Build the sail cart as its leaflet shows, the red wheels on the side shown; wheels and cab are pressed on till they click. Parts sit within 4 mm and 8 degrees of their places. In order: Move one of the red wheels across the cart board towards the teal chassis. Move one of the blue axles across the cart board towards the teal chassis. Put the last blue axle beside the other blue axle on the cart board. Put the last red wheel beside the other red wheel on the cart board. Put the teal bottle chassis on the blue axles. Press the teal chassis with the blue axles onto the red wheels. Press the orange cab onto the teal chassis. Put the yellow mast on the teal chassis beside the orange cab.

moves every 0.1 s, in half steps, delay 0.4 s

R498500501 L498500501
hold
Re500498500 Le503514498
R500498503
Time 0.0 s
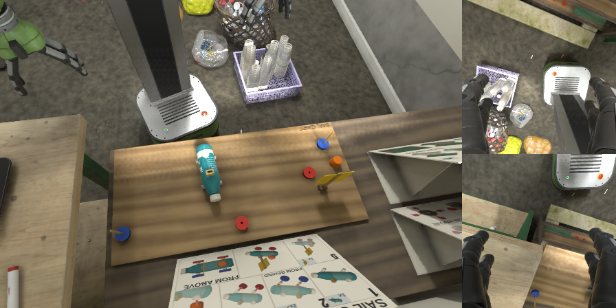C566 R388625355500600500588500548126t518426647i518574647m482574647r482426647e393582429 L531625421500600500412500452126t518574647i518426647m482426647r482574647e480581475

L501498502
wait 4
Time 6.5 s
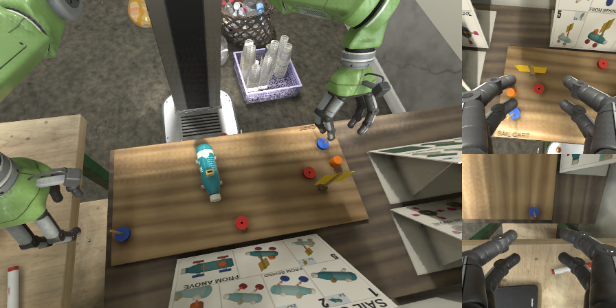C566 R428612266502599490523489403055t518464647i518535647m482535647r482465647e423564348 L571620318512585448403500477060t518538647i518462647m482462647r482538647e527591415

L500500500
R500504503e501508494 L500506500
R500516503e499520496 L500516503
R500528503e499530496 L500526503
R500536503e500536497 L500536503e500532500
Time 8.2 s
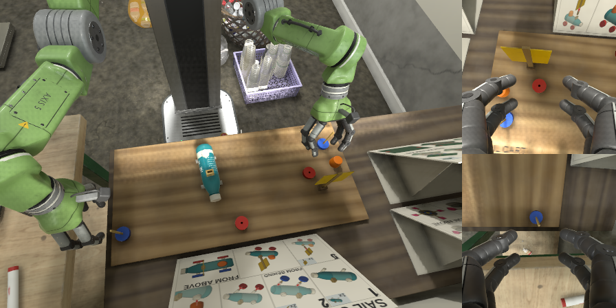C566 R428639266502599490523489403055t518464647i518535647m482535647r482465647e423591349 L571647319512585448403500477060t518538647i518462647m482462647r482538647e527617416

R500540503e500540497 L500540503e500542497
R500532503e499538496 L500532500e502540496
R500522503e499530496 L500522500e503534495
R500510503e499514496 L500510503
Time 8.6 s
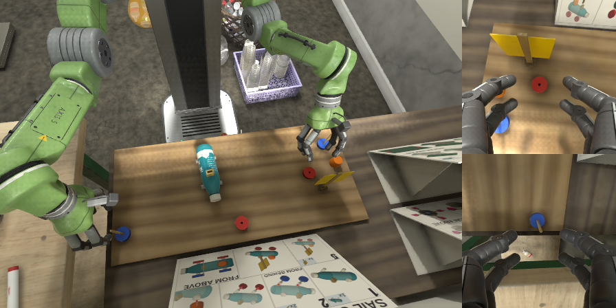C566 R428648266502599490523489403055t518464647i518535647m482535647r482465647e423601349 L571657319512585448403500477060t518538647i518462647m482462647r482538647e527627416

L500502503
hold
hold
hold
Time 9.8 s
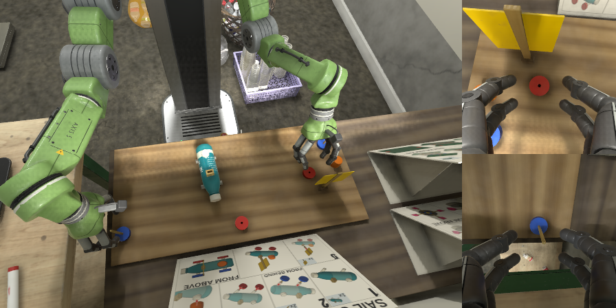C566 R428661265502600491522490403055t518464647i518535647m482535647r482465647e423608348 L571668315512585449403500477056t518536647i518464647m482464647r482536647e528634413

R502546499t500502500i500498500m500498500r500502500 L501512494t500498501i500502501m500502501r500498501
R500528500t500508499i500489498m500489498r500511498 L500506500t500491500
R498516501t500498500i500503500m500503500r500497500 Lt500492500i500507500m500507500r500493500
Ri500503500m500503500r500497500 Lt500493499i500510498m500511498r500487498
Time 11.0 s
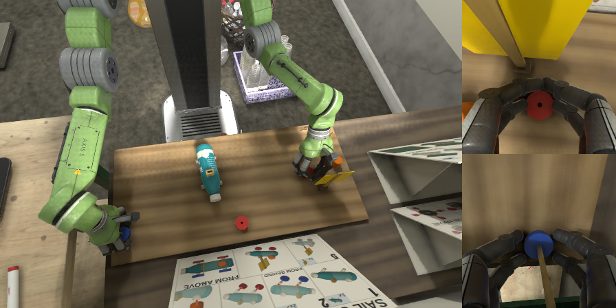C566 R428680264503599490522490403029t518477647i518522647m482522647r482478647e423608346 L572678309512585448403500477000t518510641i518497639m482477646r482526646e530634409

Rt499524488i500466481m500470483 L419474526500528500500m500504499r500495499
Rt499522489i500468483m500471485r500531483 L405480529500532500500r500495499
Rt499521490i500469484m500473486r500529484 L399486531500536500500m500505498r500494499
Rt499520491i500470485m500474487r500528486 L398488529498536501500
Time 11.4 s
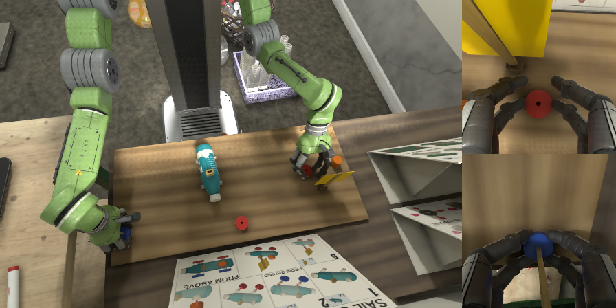C566 R429680263503599490522490403018t519483645i518517645m482514645r482485645e423608346 L565673311507585447401500486029t518523646i518478647m482474648r482525648e527635413

Ri500471486m500475488 L400486528500536503500m500506498r500494498
Rt498519491m500476488r500527486 L401486529501536502500r500493498
Rt498519492i500472487r500527487 L401488529501536502500m500507498
Rm500476489r500526487 L404492527501534502500m500508498r500493498
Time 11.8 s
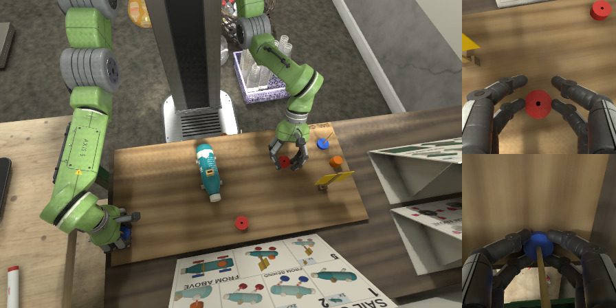C566 R429680263503599490522490403018t520483645i518517645m482514644r482485645e423608346 L544670317495584447401501511030t518523646i518477647m482474647r482525648e522636421

L422508523501534502500
L444526519500532503500m500509498
Rt498518492i501473487m501477489r501525488 L469534509500524503500r500492498
Ri501474488m501478490 L490532503500516500500
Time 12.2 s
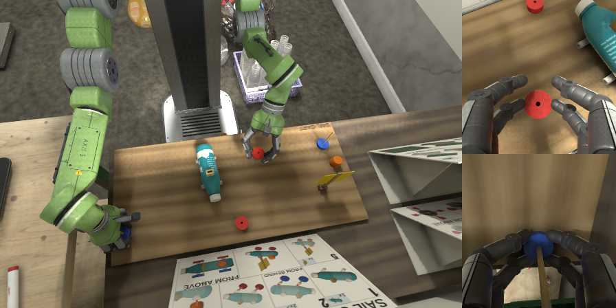C566 R429680263503599490522490403018t520483645i518517645m482514645r482485645e423608346 L522667323482585450407501536030t518523646i518477647m482474647r482524647e519635427

Rt499517493i501474488m501478490r501524489 L498518501m500510498r500492497
Ri501474488m501479490r501524489 Lr500491497
Ri501474488m501479490r501524489 Lm500511497
R500498503
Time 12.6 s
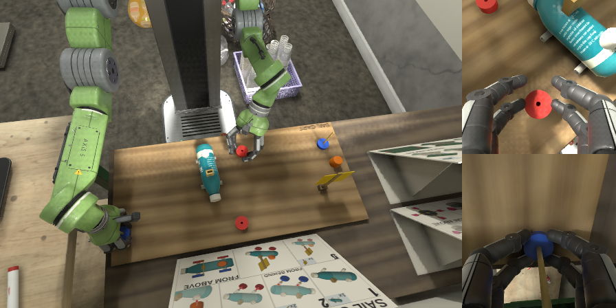C566 R429680263503599490522490403018t519483645i518517645m482515645r482485645e423608346 L514674325473585455415500552030t518523646i518477647m482475647r482525647e518636428

Rt498516493i501475489m501480491r501523489 L501500502m500511497
L501504502m500511497r500490497
L501508502m500512497
Ri501476489m501480491r501523489 L500512503r500489497
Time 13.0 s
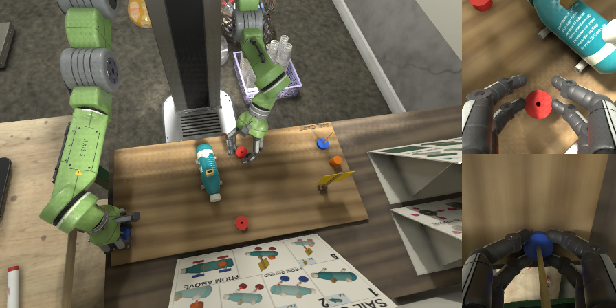C566 R429680263503599490522490403018t520483645i518517645m482515645r482484645e423608346 L514675325472585455415500553030t518523646i518477647m482475647r482525647e518636429

Ri501475489m501480491r501523489 L500512503
Ri501475489m501480491r501523489 L498510501m500513497
Ri501475489m501480491r501523489 L500506500t500503500i500496500m500509497r500492497
Ri501475489m501480491r501523489 Lt500509500i500491500m500503498r500498498
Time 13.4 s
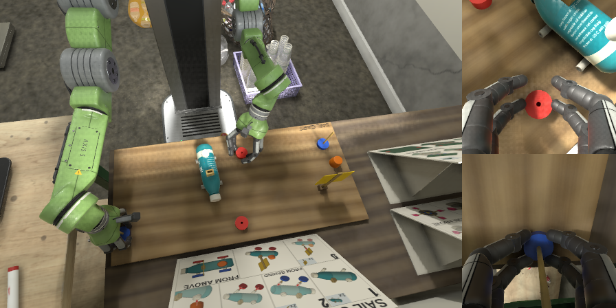C566 R429680263503599490522490403018t519483645i518517646m482515645r482484645e423608346 L514676325472585455415500553030t518523646i518477647m482475647r482525647e518637429

Ri501475489m501480491r501523489 Lt500514500i500486500m500495498r500506499
Ri501475489m502480491r501523489 Lt500512500i500488500m500492499r500508499
Ri502475489m502480492r502523490 Lm500490500r500510500
Ri502475489m502480492r502523490 L500500503m500491501r500510500
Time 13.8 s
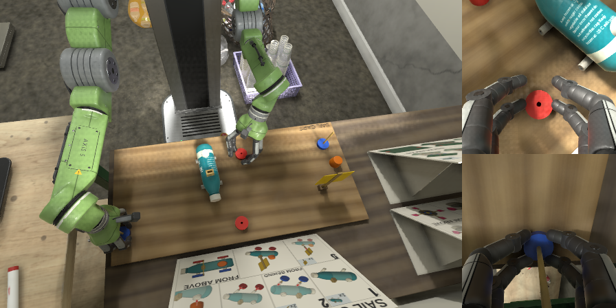C566 R429680263503599490522490403018t519483645i518517646m482515645r482484645e423608346 L514678325472585455415500553036t518526646i518474647m482475646r482526646e518637429

Ri502475489m502480491r502523489 Lm500493501r500510501
Ri502476489m502480491r502523489 Lr500509501
Ri502476489m502480491r502522489 L500498503m500496501r500507501
Ri502476489m502481491r502522490 L500484503m500496501r500506501
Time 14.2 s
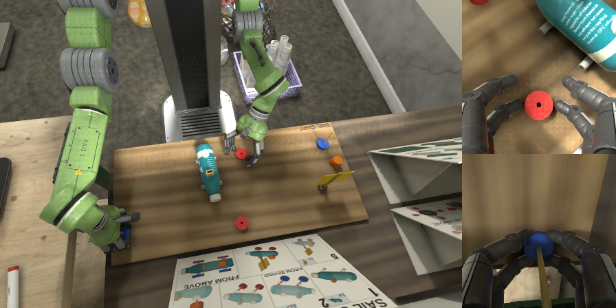C566 R429680263503599490522490403018t519483645i518517646m482515645r482484645e423608346 L514678325472585455415500553059t518538646i518463647m482466646r482533645e518637429

Ri502476489m502481491r502522490 L501464502r500503501e503500490
Ri502476489m502481491r502522490 L506440501m500499500r500498501e504496482
Ri502476489m502481492r502522490 L517424502503498500500t500497500i500502500m500503500r500497500
Ri502476489m502481492r502522490 L542432508509492498500r500495500
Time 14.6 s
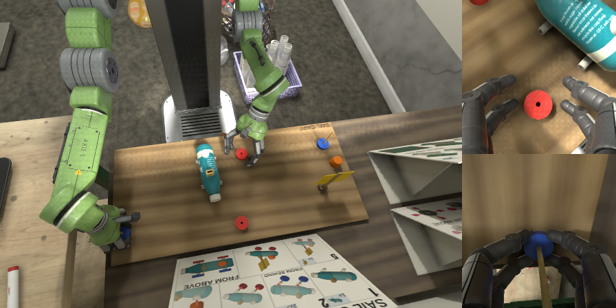C566 R429680263503599490522490403018t519483645i518517646m482515645r482484645e423608346 L514677326472585455415500553060t518538646i518462647m482462647r482541646e518637429

Ri502476489m502481492r502522490 L567452514515486496500t500499500i500501500m500501500r500499500
Ri502476489m502481491r502522489 L588468518519482495500t500495499i500509498m500508498r500492499
Ri502476489m502481492r502522490 L600476518522480493500t500499500i500501500m500501500r500498500
Ri502476489m502481492r502522490 L606478518524480491500r500498500
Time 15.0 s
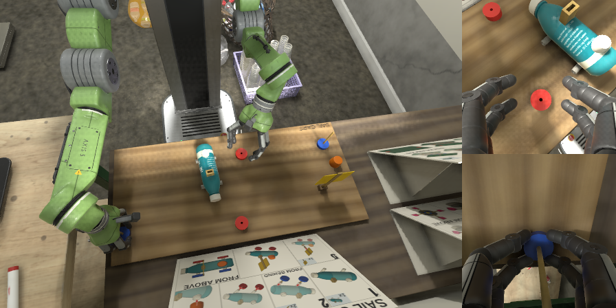C566 R429680263503599490522490403018t519483645i518517646m482515645r482484645e423608346 L518663326474586456414499550057t518536646i518463647m482463647r482539647e519634425

Ri502476489m502481492r502522490 L606478518522480493500t500502501
Ri502476489m502481492r502522490 L604480520522478493500e535472454
Ri502476489m502481492r502522490 L604478520524478491500e540472451
Ri502476489m502481492r502522490e500494497 L606478518524478491500e541462452
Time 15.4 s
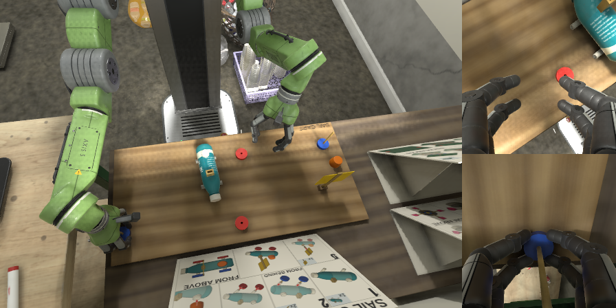C566 R429680263503599490522490403018t519483645i518517646m482515645r482484645e423608346 L539657330483593467407496538052t518534646i518466646m482466647r482535646e524629417

Ri502476489m502481492r502522490e500498497 L606480518524478491500e543452458
Ri502476489m502481492r502522490e500500497 L604480520524480491500e545444460
Ri502476489m503481492r502522490e500500497 L602482519521480491500e544440463
Ri503476489m503481492r502522490 L585498517517482492500e539460469
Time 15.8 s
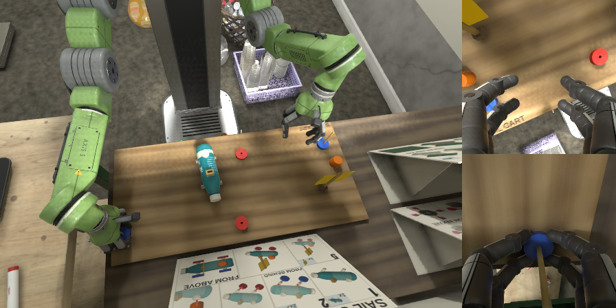C566 R429680263503599490522490403018t519483645i518517646m482515645r482484645e423608346 L562653334491598481402496522055t518535647i518465647m482465647r482535647e532622408

Ri503476489m503481492r503522490 L564514513513486494500e530484477
Ri503476489m503481492r503522490 L536524507508492497500
Ri503476489m503481492r503522490 L514526504502498496500
Ri503476490m503481492r503522490 L502516503
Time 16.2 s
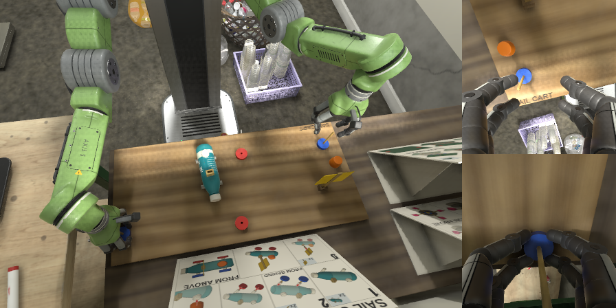C566 R429680263503599490522490403018t519483645i518517646m482515645r482484645e423609346 L584651339497600496400498507055t518535647i518465647m482465647r482535647e541611401

Ri503476490m503481492r503522490
Ri503476489m503481492r503522490
Ri503476489m503481492r503522490
R500496503i503477489m503481492r503522490 L498502501
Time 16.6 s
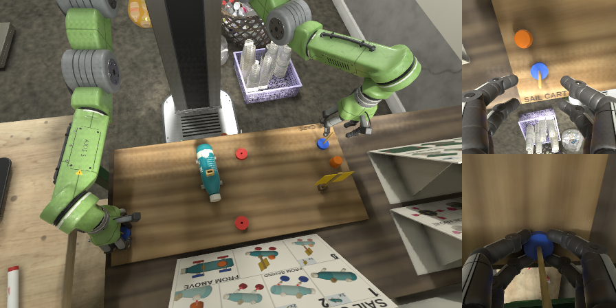C566 R429680263503599490522490403018t519483645i518517646m482515645r482484645e423609347 L589656340499600500400499504055t518535647i518465647m482465647r482535647e543612399

R502488506500498500500i503477489m503481492r503521490 L496512501
R509478511500496500500i503477489m503482492r503521490 L496524501502500499500
R526474530500488500500i503477490m503481492r503522490 L497542502
R544476549500478500500t498516493i503476490m503481492r503522490 L498560501t500497500i500503500m500503500r500497500
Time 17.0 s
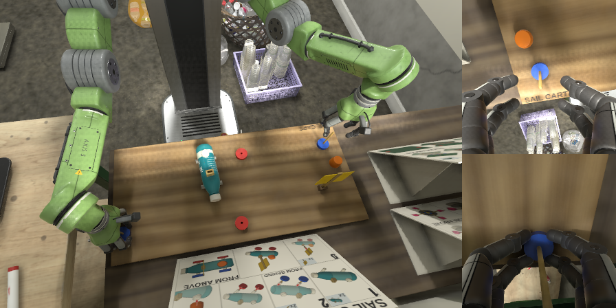C566 R429680263503599490522490403018t519483645i518517646m482515645r482485645e423609347 L589656339500600499400500504055t518535647i518465647m482465647r482535647e543612399

R560484567500470500500i503476489m503481492r503522490 L498568501500500500500t500495500i500505500m500505500r500495500
R572492576500466500500i503476489m503481492r503522490 L500568503
R575496579503464500500i503476489m503481492r503522490 L500558503t500495499i500506499m500506499r500494499
R573498577503464500500i503476489m503481492r503522490 L498544501t500489497i500516496m500516496r500484496
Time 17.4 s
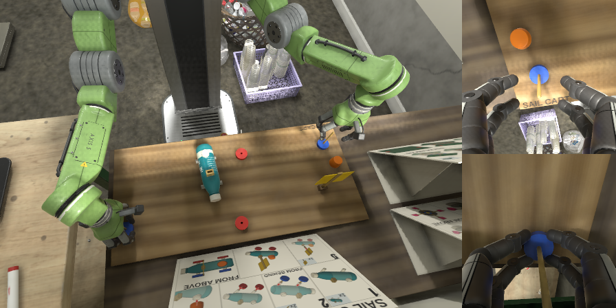C566 R434675269504599490531489406018t519483645i518517646m482515645r482484645e425616353 L588666339500600501400500503054t518535647i518465647m482465647r482535647e542617400

R570502572502466499500i503476489m503481492r503522490 L498528501t500499500i500501500m500501500r500499500
R561506564502470499500i503476489m503481492r503522490 L498514501t500500501i500500501m500500501r500501501
R542510543503478500500i503476489m503481492r503522490e513504526 L498504501t500497501i500501502m500501502r500499502e500504500
R521514524503488500500i503476489m503481492r503522490e507498512 Lt500491501r500493501e500508497
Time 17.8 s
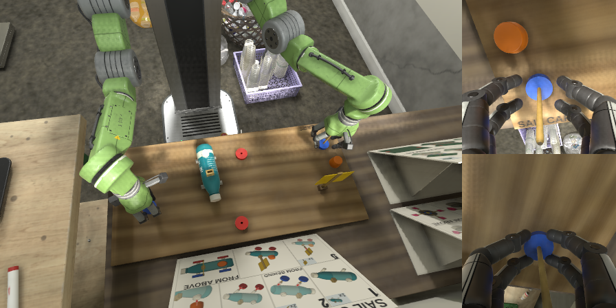C566 R448674283506599491552489415018t519483645i518517646m482515645r482485645e429624363 L588678339499600501400499503042t518529646i518471646m482471646r482529646e542620400

R507510509i503476489m503481492r503522490e501498504 Lt500495500i500504500m500504500r500494500e500508497
Ri503476490m503481492r503522490 Lt500495500i500505500m500505500r500495500
Ri503476490m503481492r503522490 Lm500506500r500494500
Ri503476489m504481492r503522490 Li500505500m500505500
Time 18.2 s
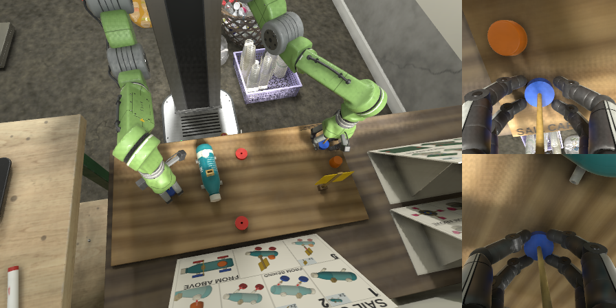C566 R460676295507599493567490427018t519483645i518517646m482515645r482485645e433628372 L589680339500600500400500503029t518522647i518477647m482476647r482524647e542622400

R500498500i503476489m504481492r503522490 Li500502499m500502499r500498499
Ri503477489m504481492r503522490 Lt500490496i500514495m500515494r500485495
Ri504477489m504481492r504521490 Lt500482492i500524489m500527488r500474489
Ri504477490m504481492r504521490 Li500522490m500525489r500477490
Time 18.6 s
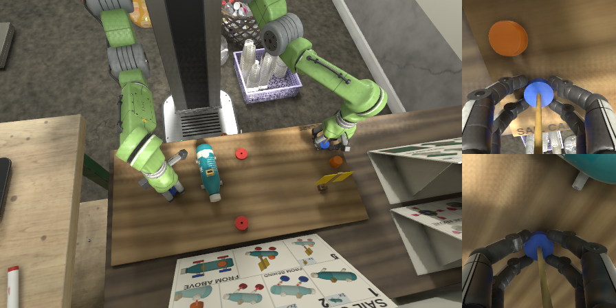C566 R460677296508600493568490427018t519483645i518517646m482515645r482485645e433628373 L588680339500600500400500503023t518518647i518479647m482480647r482521647e542623400

Ri504476490m504481492r504522490 Lt500485494i500518492m500519492r500482492
Ri504476490m504481492r504522490 L500502503t499486494i500517493m500516493r500485493
R500498500i504476489m504481492r504522490
Ri504476489m504481492r504522490
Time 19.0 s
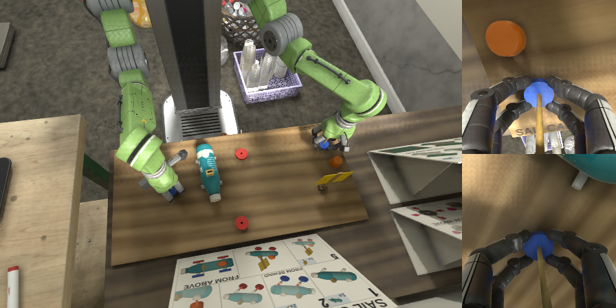C566 R460677296508600494568490427018t519483645i518517646m482515645r482484645e433628372 L588681339500600500400500504017t519516646i518484645m482485645r482515645e542623401

R500500500i504476489m504481492r504522490 Li500518493m500517493r500482493
Ri504476489m504481492r504522490 Lt499484494i500519492m500519492r500481492
Ri504477489m504481492r504522490
Ri504477489m504482492r504522490
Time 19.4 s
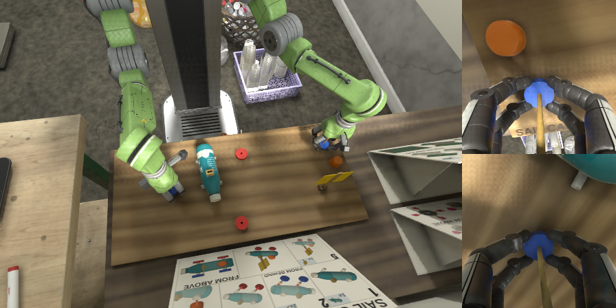C566 R460677295508600494568490427018t519483645i518517646m482515645r482485645e433628372 L588681339500600500400500504017t519516646i518484645m482484645r482517645e542623401

R498502501i504477489m504482492r504522490
R498506501i504476490m504481492r504522490
R500512503i504476490m504481492r504522490 Lt499485494i500518493m500518493r500482493
R500514503i504476489m504481492r504522489
R501514502i504476489m504481492r504522490
R500510500i504476489m504481492r504522490
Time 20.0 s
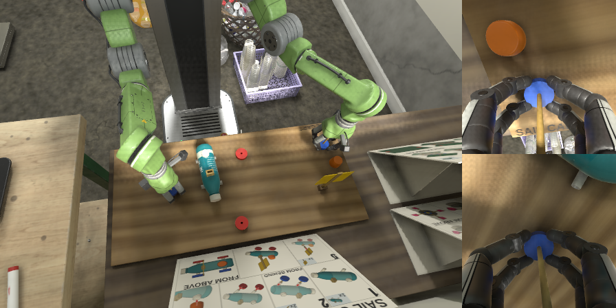C566 R460677295508599493568490427018t519483645i518517646m482515645r482485645e433628372 L588680339500600500400500504017t519516646i518483645m482484645r482517645e542623401

Rt499508497i502488496m502490497r502511496 Lt499486494i500517493m500517493r500483493
Rt500500501i500499500m500499500r500501500 Lr501484493
Rt500499500i500501500m500501500r500499500
Rt500498500i500501500m500501500r500498500 Lm501517493r501483493
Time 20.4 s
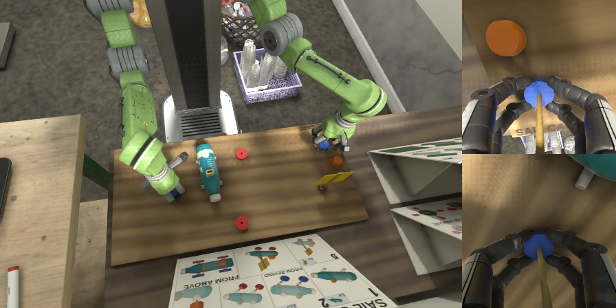C566 R461680295508600494568490427018t519483645i518517646m482515645r482485645e433629373 L588680339500600500400500504017t519516646i518483645m482484645r482517645e542623401

Rt500497500i500501500m500501500r500498500 Lr501483493
Rt500496500i500502499m500501499r500497500
Rt499489501i500509500m500510500r500489501
Rt499484501i500513500m500515500r500484501
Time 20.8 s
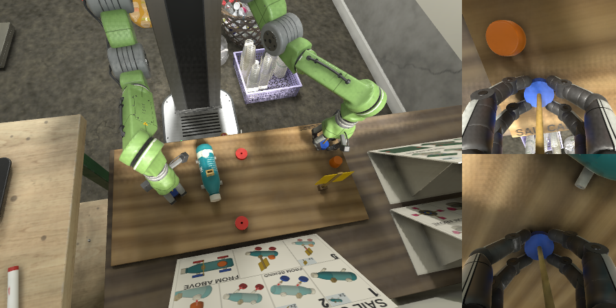C566 R461680295508599494568490427022t519482645i518520646m482518646r482483645e433629372 L588681339500600500400500504017t519516646i518483645m482484645r482517645e542623401

Rt499482501r500482501
R498504504t499485501i500505500m500506500r500484501
Rt499489501r500487501
Rt500496501i500499500r500493501 Lt499485494i501518493m501518493r501483493
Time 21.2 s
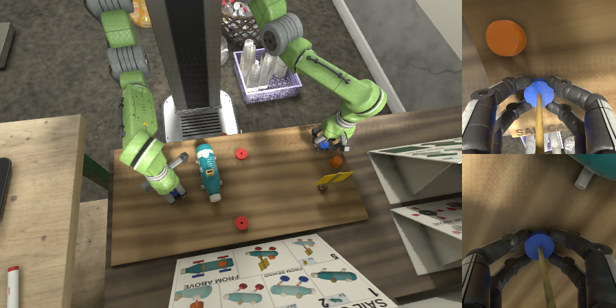C566 R461680295508599493568490427036t519475645i518527646m482526646r482477645e433629372 L588681339500600500400500504017t519516646i518483645m482484645r482517645e542623401

R497498505498498501500t500504500i500492499m500492499r500507500
R497482505496494501500t501515497i500479494m500479494r500522495
R498454501491486502500t500525493i500467488m500467488r500536488
R500424500488478507500t500499501i500507502m500507502r500494502
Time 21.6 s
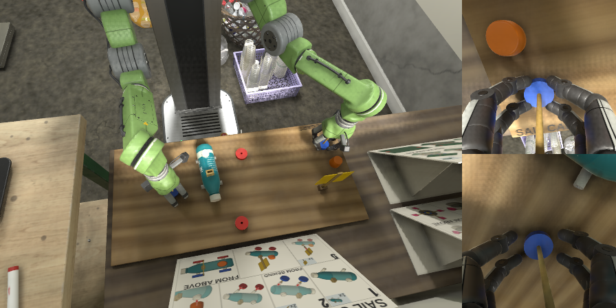C566 R461680295508599493568490427052t518464646i518532646m482532646r482467646e434628372 L588681339500600500400500504017t519516646i518483645m482484645r482517645e542623401

R500406503486472508500t500486503i500522505m500522505r500478505 Lt499486494i501517493m501517493r501483493
R500398503485470510500t500480504i500529506m500529506r500471506 Li501517493m501517493r501484493
R510406500485470510500 Li501517493m501517493r501484494
R525426493486470508500 Li501518493m501517493r501483493
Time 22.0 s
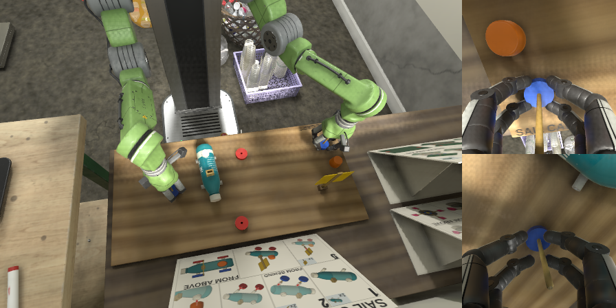C566 R460670295506599488575488435011t518482642i518509640m482509640r482491640e434628374 L588681339500600500400500504017t519516646i518483645m482484645r482517645e542623401

R546456484485470510500 Lt499485494i501518493m501518493r501483493
R571486474483470508500 Li501518493m501518493r501483493
R588508469483470508500 Li501518493m501518493r501483494
R596516467483470508500 Li501518493m501517493r501483494
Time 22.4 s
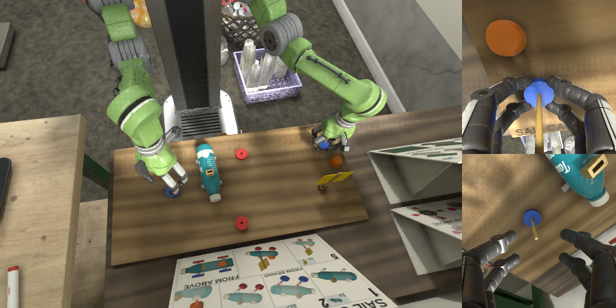C566 R463651295504597477588486455058t518463646i518537646m482537646r482463646e436624374 L588681339500600500400500504017t519516646i518483645m482484645r482517645e542623401

R598518466482468506500 Li501518493m501517493r501483494
R598518466481468508500 Lt499486495i501516494m501516494r501485494
R596518467481470508500 Li502516494m502516494r502485494
R596518467482468506500 Li502516494m502516494r502485494
